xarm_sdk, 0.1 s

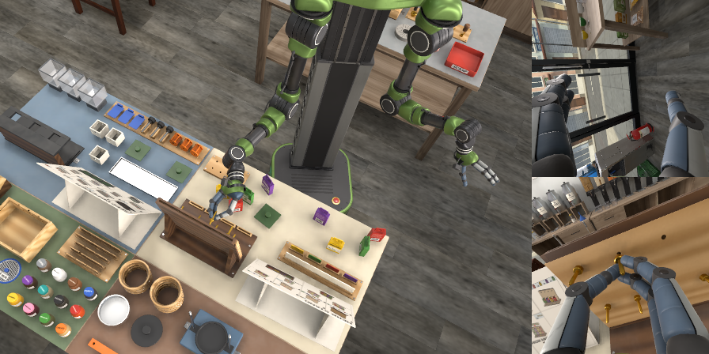R 646 -513 1077, 82 -50 -27, -56 -79 -24, 0, tips 0 -5 144, 12 9 148, -12 2 145. L 443 522 1060, 67 56 -50, -38 -32 -87, 126, tips 0 75 145, 12 -74 147, -12 -74 147. Base. Camera 1331 -445 2602, -49 6 -87, -1 100 8
right.set_servo_cartesian([645.8, -513.2, 1076.8, -139.1, -68.7, -74.3])
right.set_gripper_position(0)
right.move_thumb(0.0, -5.2, 144.1)
right.move_index(11.5, 9.1, 147.9)
right.move_middle(-11.5, 1.9, 144.8)
left.set_servo_cartesian([443.0, 522.5, 1060.4, -119.7, 0.1, -50.2])
left.set_gripper_position(850)
left.move_thumb(0.0, 75.2, 145.4)
left.move_index(11.5, -74.1, 146.5)
left.move_middle(-11.5, -74.1, 146.5)
base.move(0.0, 0.0, 0.0)

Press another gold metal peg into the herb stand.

right.set_servo_cartesian([651.2, -516.6, 1075.0, -138.1, -68.8, -75.2])
right.move_thumb(0.0, 4.7, 139.4)
right.move_index(11.5, -4.9, 140.9)
right.move_middle(-11.5, -3.1, 141.8)
left.set_servo_cartesian([443.1, 522.6, 1060.2, -119.7, 0.1, -50.2])
